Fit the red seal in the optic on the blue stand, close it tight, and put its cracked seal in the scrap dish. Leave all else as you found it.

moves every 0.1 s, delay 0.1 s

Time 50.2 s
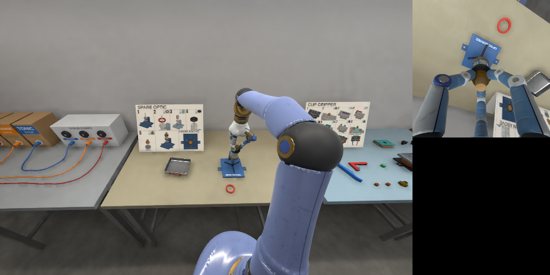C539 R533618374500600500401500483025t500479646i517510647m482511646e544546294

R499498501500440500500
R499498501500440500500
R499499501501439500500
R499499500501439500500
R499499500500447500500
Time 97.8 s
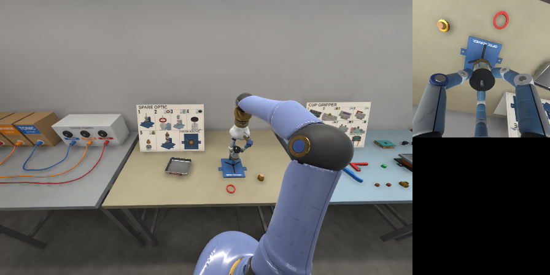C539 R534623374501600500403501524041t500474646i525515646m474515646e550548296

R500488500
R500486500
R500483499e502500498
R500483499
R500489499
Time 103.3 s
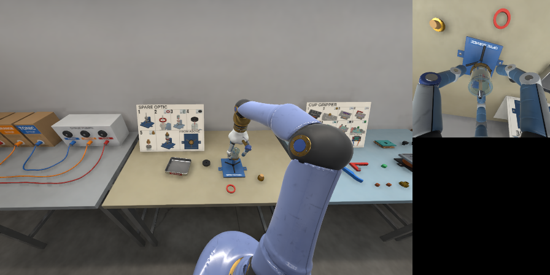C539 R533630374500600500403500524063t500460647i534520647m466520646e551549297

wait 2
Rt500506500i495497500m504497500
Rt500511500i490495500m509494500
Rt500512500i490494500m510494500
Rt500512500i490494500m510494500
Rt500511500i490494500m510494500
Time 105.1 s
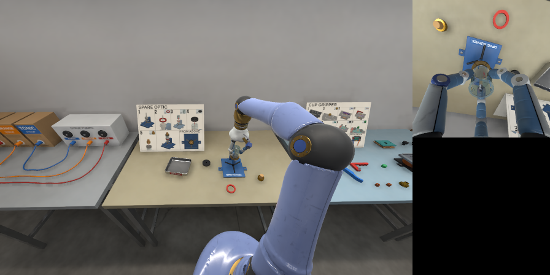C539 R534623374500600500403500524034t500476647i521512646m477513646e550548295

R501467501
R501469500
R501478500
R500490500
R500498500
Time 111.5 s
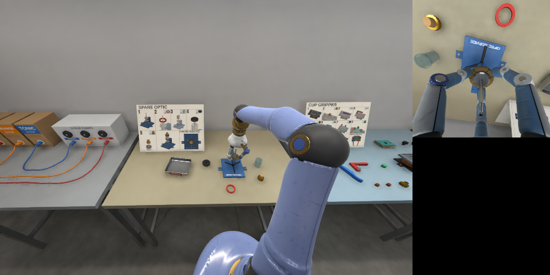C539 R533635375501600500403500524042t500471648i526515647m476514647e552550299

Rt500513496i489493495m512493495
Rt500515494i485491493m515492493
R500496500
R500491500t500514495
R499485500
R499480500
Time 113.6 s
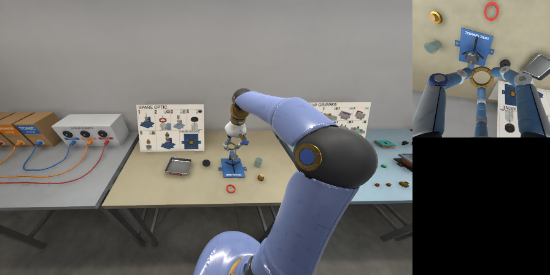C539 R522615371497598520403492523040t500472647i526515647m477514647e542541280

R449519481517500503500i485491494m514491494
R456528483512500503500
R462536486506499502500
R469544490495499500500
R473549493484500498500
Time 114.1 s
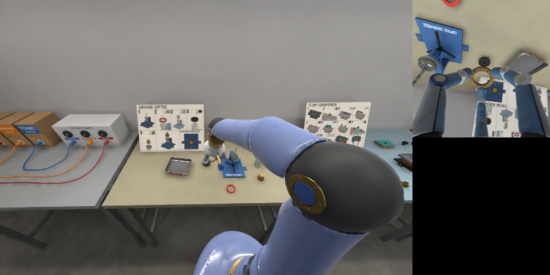C539 R500631363494594534403486521040t500472647i526515647m477514647e536539275

R479553498479500497500
R487553501478500496500e511534573
R494546501483500497500t500509497i489493496m510493496
R499536501489500498500
R500524499495500499500t500510497
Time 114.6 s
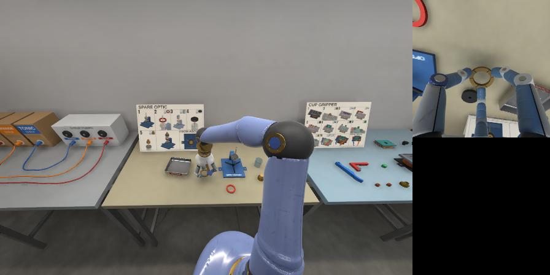C539 R494657361500600502403500524040t500472647i526515647m477514647e540553307

R500516498498500500500
R500508498m510494496
Rt500510496m511493495
R500506499t500511496i488492495m513492495
Rt500513495i486491494m514492494
Rt500510497i489493496m511493496
Rt500503499i496498499m504498499
R500505499500499500500t500499500i501500500m499500500
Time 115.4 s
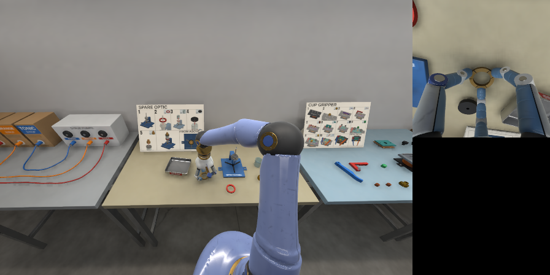C539 R494659361501600500403501524040t500472647i525515646m476514646e539555309

R500504498500500500500t500498500i501501500m499501500
R501503498500502500500t500498500i502501500m498501500
Rt500497500i503501500m498502500
R500501499500499501500t500493501i506503501m494503501
R500493500t500489501i509504501m491505501
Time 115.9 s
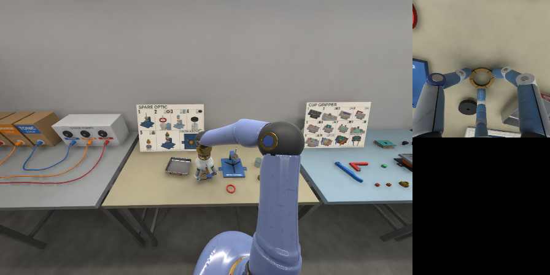C539 R494659361501600501403500524046t500470646i527517645m474515646e540555309

R502483500501499500500t500489501i510504501m491505501
R508471496504497500500t500495500i504501500m495503500
R515464491507494501500t500501500i499499500m499500500
R527467484510493500500m501499500
R536474479511492500500
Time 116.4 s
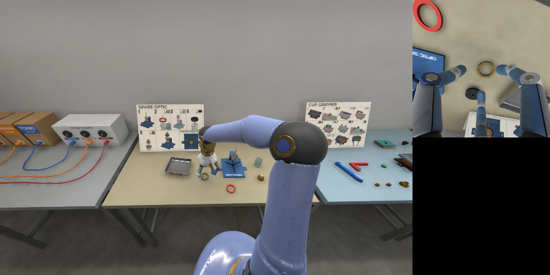C539 R500646357499599511401498517061t500462647i534519646m466519647e542545292

R542482477511491499500
R545489476511490499500
R544495476511491498500
R540498478511492498500
R530501483509493498500
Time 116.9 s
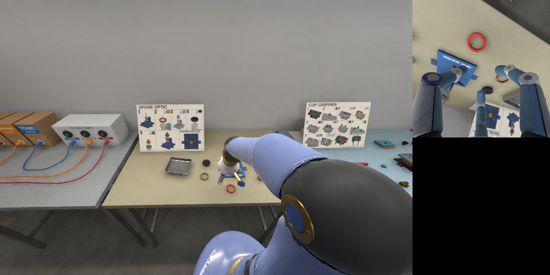C539 R523640346497595532400497500059t500462647i533519646m467519647e525537258

R519503489507494498500
R508503495
R502501498501499499500
hold
hold
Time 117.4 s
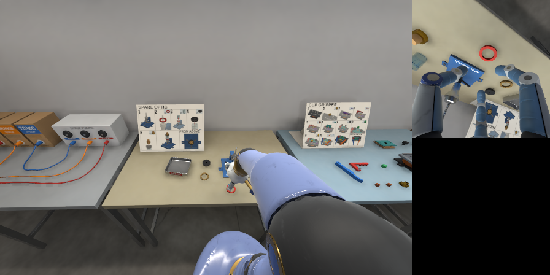C539 R528641343497593538400499494059t500462647i533519646m467519647e522538253

hold
Rt500494502i505503502m495503502
Rt500479504i518511504m482510504
Rt500468502i530518502m470518502
Rt500464498i532519498m468519498
Rt500475496i522513496m478513496
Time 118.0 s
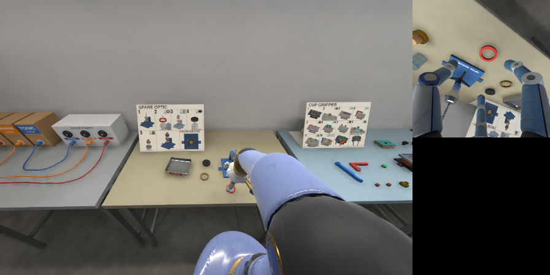C539 R528641343497593538400499495122t500431650i560535650m440535650e522538253

Rt500486497
hold
Rt500498499
Rt500506500i498499500m502499500
R499503500498500500500t500513500i493496500m507496500
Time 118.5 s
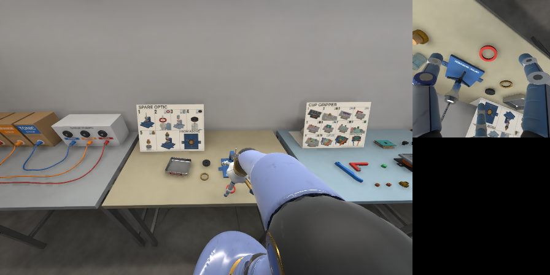C539 R528641343497593538400499494142t500419647i570541647m430540647e522538253

R499506500496499500500t500512500i490494500m510494500
R499507500495500500500t500510499i490494499m509495499
R499507500494500499500t500506499i491494499m509495499
R500508500493500499500t500505500i490494500m509495500
R501508501493500500500t500505500i489494500m510494500
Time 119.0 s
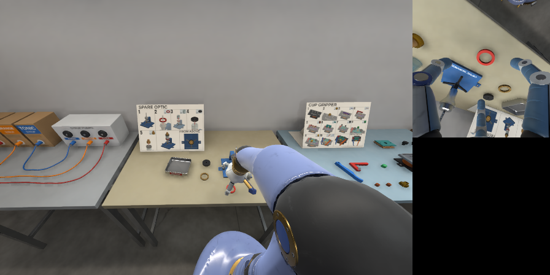C539 R527645343498596528400500494112t500435646i555531646m445532647e527537260

R500508500493500500500t500506500i489494500m511494500
R499508500492500499500t500507500i489494500m510494500
R499507500492500499500t500508500i489494499m510494500
R499506500492500499500t500508500i489494495m510494497
R500506500493500500500t500508500i490494491m510494493
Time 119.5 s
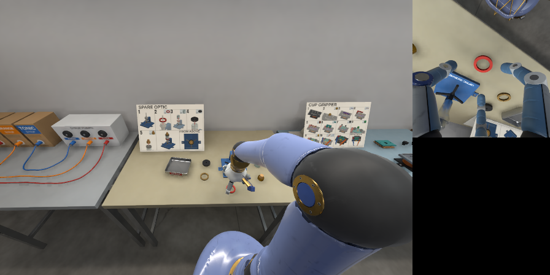C539 R527649343499599514400500494081t500445647i538522645m460523646e537538270

R501507500493500500500t500509500i495497494m509495491
R501507500493500499500t500509498i497498495m505497494
R499508499494500499500t500512493i499499498m502499497e517506518
R499508499495500500500t500510495i496498499m503498499e515506516
R500507500496500500500t500512500i486492494m514492494
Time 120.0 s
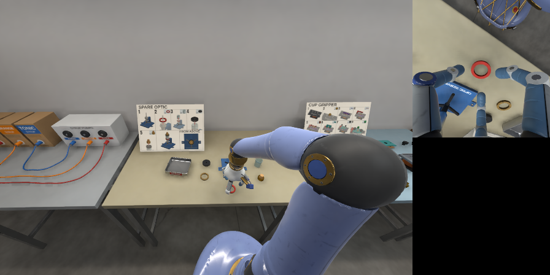C539 R527653342500600503400500494057t500461641i531518637m469518638e546541279

R500504500497500499500t500501498i501500500m500500499
Rt500503497i499499499m501499499
Rt500498496i506503500m494503500
Rt500499497i504503502m495503502
Ri504502502
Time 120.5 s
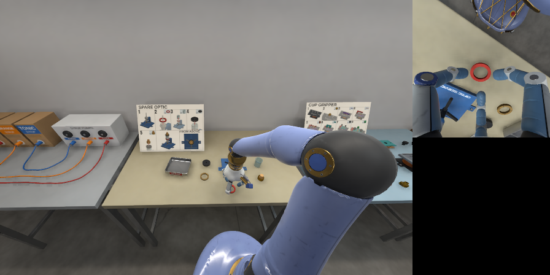C539 R527654342501600500400501494052t500465639i529516636m471516636e547541281

hold
R499505500t500500499
R499514501500500501500
R499518501
R500517501
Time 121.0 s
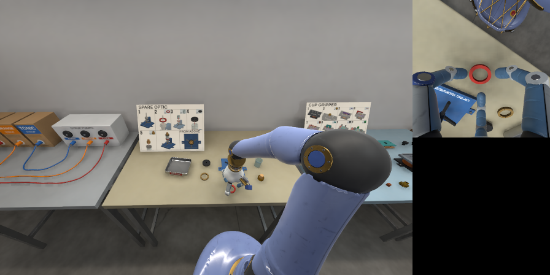C539 R527659342500600500400500494056t500464637i531517638m469518638e549543285

R500511501
R501505501
hold
hold
R501503500t500502499i498499497m502498497
R502505499t500508496i493496495m507496495
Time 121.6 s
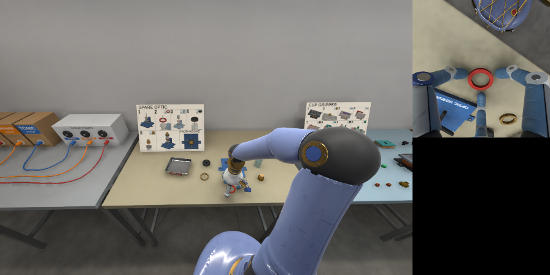C539 R527662343500600500400500494055t500465636i531518637m469518637e550544288

R502506499t500512496i490494496m510494496
R500506499t500509498i490495498m510495498
Rt500502501i499500499m501499499
R500504500t500495503i497498498m503498498
Rt500497502i495497497m505497497
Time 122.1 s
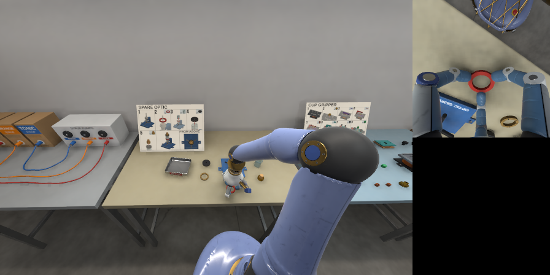C539 R528663343500600500400500494042t500472633i525514633m475514633e550545288

R500504500
Ri495498498m505498498
R501503500
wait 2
R501501499
R501498499
R501495499
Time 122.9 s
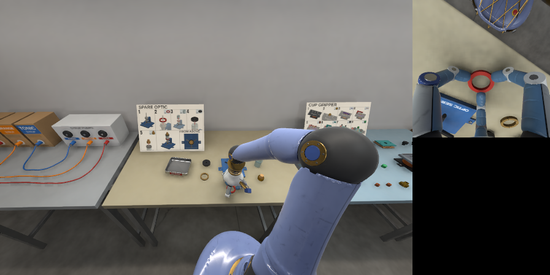C539 R528663342500600500400500494041t500470634i524513632m476514632e550544288

R501493500t500501500i497498499m503498499
R500491500i499499500m501499500
R500489500t500504496i494497499m506496499
R500484501
R500482501i493496498m507496498
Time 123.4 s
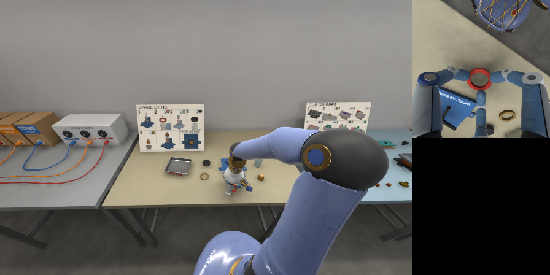C539 R528657342500600500400500494039t500469634i522512633m478513633e548542283

R499488501
R500496500
hold
hold
R501490500505499500500
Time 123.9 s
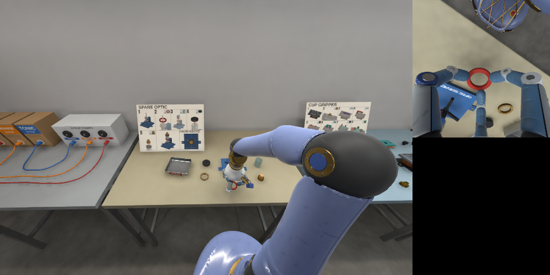C539 R528654343500600500400500494039t500469633i522512633m478512633e547542281

R501479500511499500500
R500467500515499500500
R499459502516498500500
R501454507517498500500t500504499i493496496m507496496
R502453512517498500500
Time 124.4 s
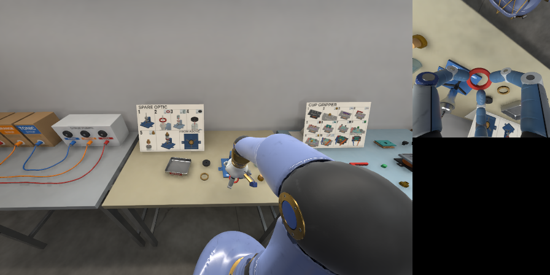C539 R528636345500597526400502492039t500469633i522512633m478512633e523538257

R504455520512497500500
R505458528505497500500
R506466539495497500500
R507474546487498499500
R510483548482498499500
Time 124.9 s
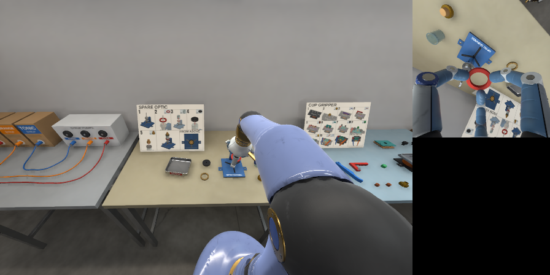C539 R530616361499596528401503486038t500468634i522512633m478512633e532537265

R511493544481499499500
R508509532483500499500
R504522519486500499500
R503534507492499499500
R503541502
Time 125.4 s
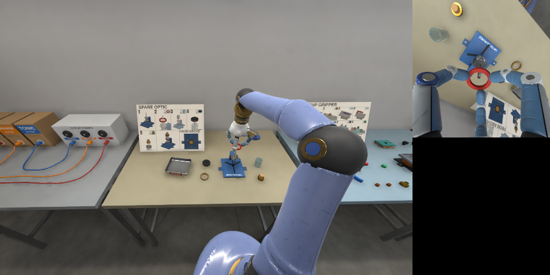C539 R533622374500600501401500484038t500468634i522512633m478512633e555549296

R501535500
R500524500
R499512500e505504503
Re504502502
hold
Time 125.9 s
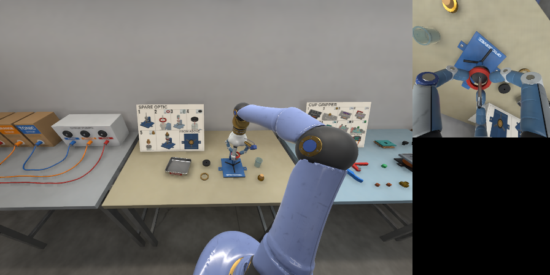C539 R533633374500600501401500484039t500468634i522512633m478512633e557551299

hold
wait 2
R498500501
R497501502
R498504501
R499507500
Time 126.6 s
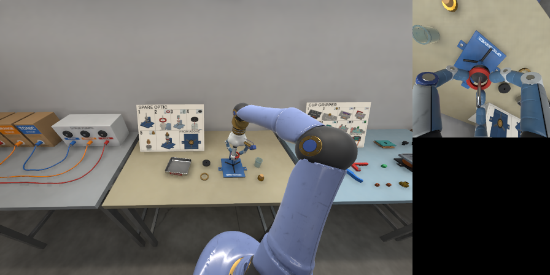C539 R533633375500600501401500484039t500468634i522512633m478512633e557552299

R499509500
R499510501
R499508502
Rm501500501
hold
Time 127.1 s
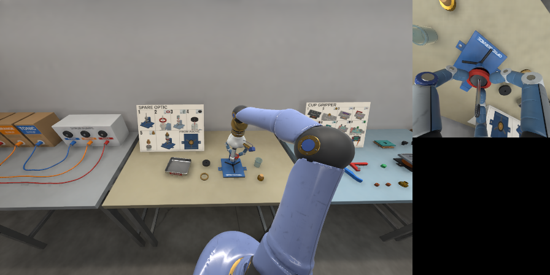C539 R532636375501600501401501484033t500468633i521512631m484508630e557552300

hold
R498504502t500503501i497498501m497502503
Rt500492509i508504511m486508512
Rt500472515i529516518m466520519
Rt500458513i540524515m454527517
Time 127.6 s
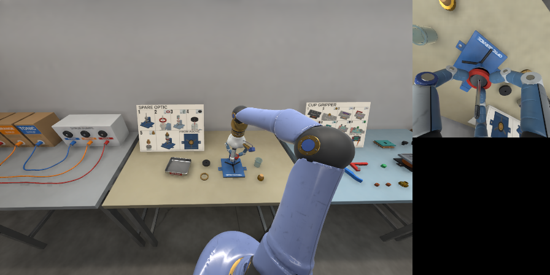C539 R532636375501600501401501484043t500464639i525514638m479512637e557553301

Rt500460504i537522505m458525505
hold
Ri514508497m487508497
hold
Rt500499499i504503499
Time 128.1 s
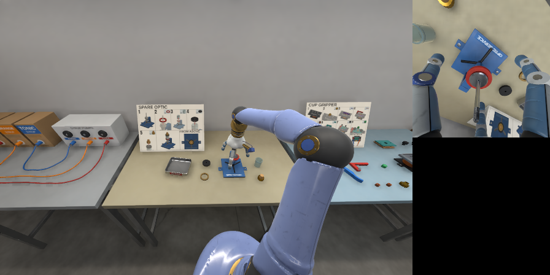C539 R532637375500600501401500484142t500418647i569539647m430540647e557553300

R500495500t500508500i494497500m505497500
R500486499t500513500i490494500m511494500
R500474499t500513500i490494500
R500462499t500508499i491495499m509495499
R501457500t500505500i491495500m509495500
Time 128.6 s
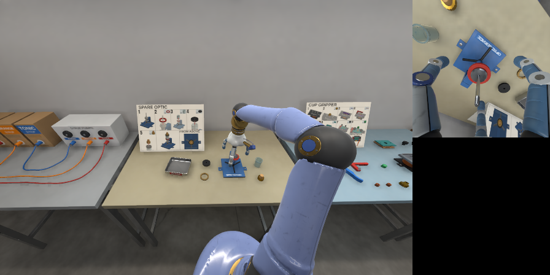C539 R532629375500600501401500484123t500432647i560535647m439535647e555550298

R503457500502500499500t500504500i490494500m510494500
R511466502506500498500t500505500i490494500m510494500
R524479504510500497500t500506500i490494500m510494500
R537493506512500496500t500507500i490494500m510494500
R547502506513500495500t500508500i490494500m510494500
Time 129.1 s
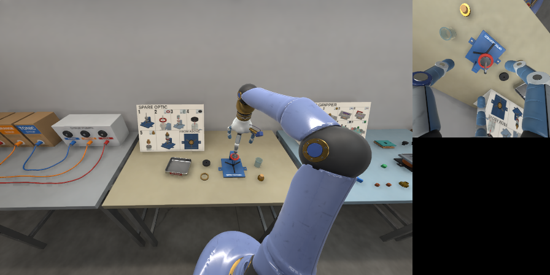C539 R539612376503599512401505484096t500440647i546526647m454527647e554545288

R551509506514500495500t500509500i490494500m510494500
R552516506515500495500t500509500i490495500m510494500
R547524507514501496500t500509500i495498500m504497500
R539533507513501496500t500510500i496498500m504498500e511501493
R529540506510500497500t500508500i499499500m501500500e514504500
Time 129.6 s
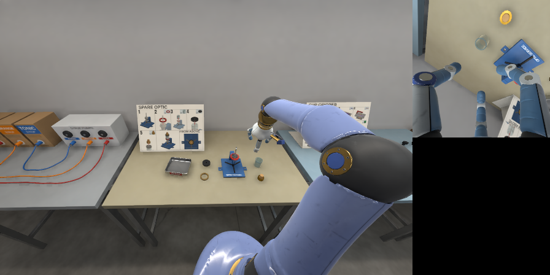C539 R565620381511593536402516487068t500453647i534520647m466520647e557543280

R520543505506500498500t500508498i486492496m514492496
R510539503503500499500t500502500i499499500m502499500
R503529501t500502500i498499500m503498500
R500518499t500502501i506503501m495503501
hold
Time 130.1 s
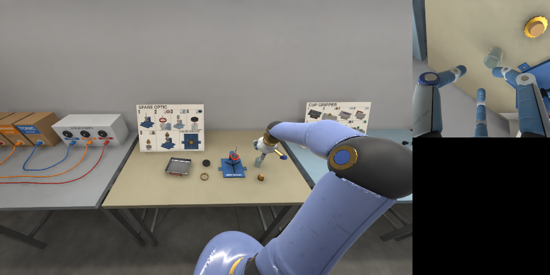C539 R573639383513590543403519488054t500461646i529517646m471517646e562546284

hold
hold
R500505500495500501500
R500510501489500503500
R501512502485500505500
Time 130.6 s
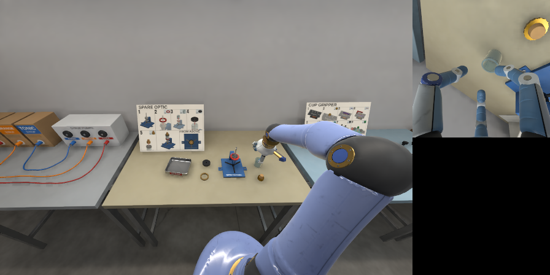C539 R572642383512592538402518488058t500463647i532518646m468518646e564549288

R500512502483500505500
R500512502482500505500
R499513502482500506500
R499513500485500505500
R499513499489500503500
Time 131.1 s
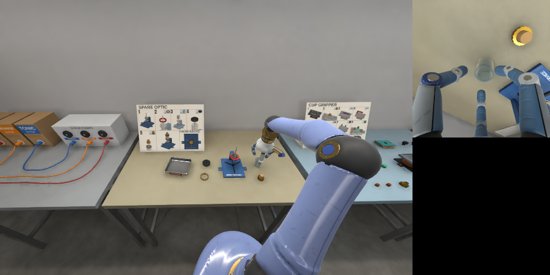C539 R572648383502600508401503484058t500463647i532518646m468518646e572560302

R499513499494500502500
R500513499
R500511499
R499509499
R499506500
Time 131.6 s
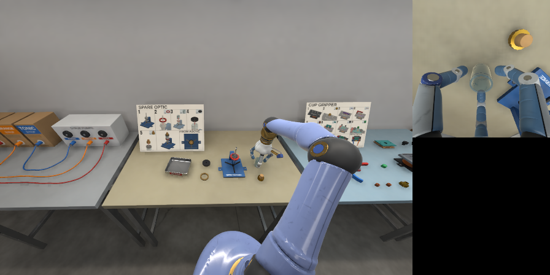C539 R572655382500600501401500484058t500463647i532518646m468518646e573564306

hold
hold
hold
Rt500506500i496498500m504498500
Rt500511500i491495500m509495500
Rt500512500i490495500m510494500
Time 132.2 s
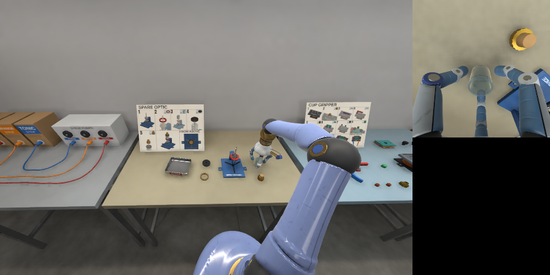C539 R572656382500600501401500484049t500468647i529517646m471517646e573564306

Rt500512500i490494500m510494500
Rt500505500i492495500m508495500
Rt500502499i498499499m503498499
Rt500507496i492495495m509495495
Rt500513494i486492492m515492492
R500497500t500514494i484491492m516491492
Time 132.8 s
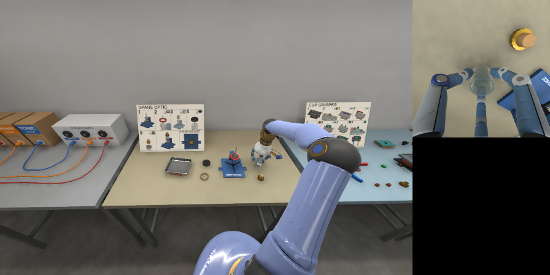C539 R572656382500600501401500484036t500475647i523513646m478513646e573564306

R500490500
R500484501
R501481500
R501484500
R501491499
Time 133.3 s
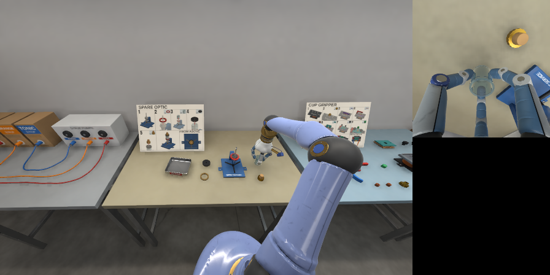C539 R572649382500600501401500484035t500476646i522513646m478513646e572562304

R500497500
hold
R499500500
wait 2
R499500500
hold
